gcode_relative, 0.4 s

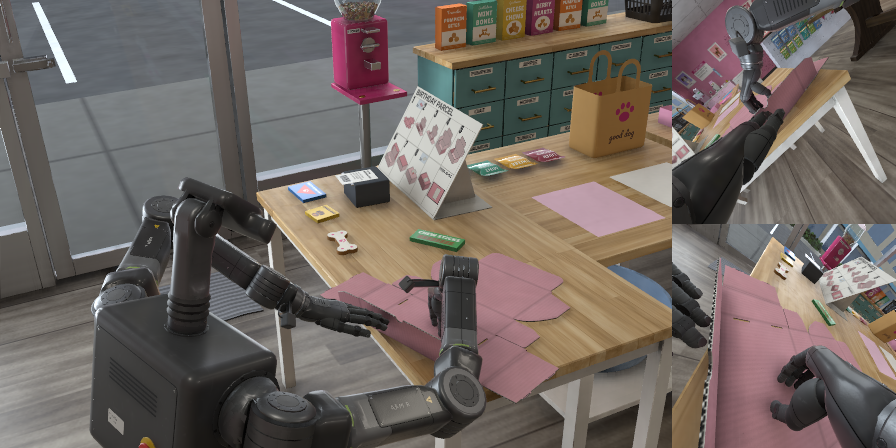R 681 -19 777, 0 0 -100, 62 79 0, 28, tips 15 25 124, 21 66 125, 4 69 125, -12 71 122, -28 73 110. L 477 77 780, 18 -11 -98, -84 50 -21, 29, tips 56 -104 74, 27 -143 96, 4 -153 102, -18 -144 99, -39 -121 88. Base. Camera -402 -910 1738, 60 67 -45, 73 -69 -5

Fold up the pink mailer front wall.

T1 G91 G1 X0.0 Y0.0 Z0.0 A0.0 B0.0 C0.0 S27.4
T1 M100 (thumb) 0.1 -1.4 0.2
T1 M100 (index) -0.5 1.0 1.0
T1 M100 (middle) 0.0 1.2 0.1
T2 G91 G1 X0.0 Y0.0 Z0.0 A0.0 B0.0 C0.0 S29.4
T2 M100 (ring) 0.6 -0.9 -2.1
T2 M100 (little) 0.4 1.6 1.6
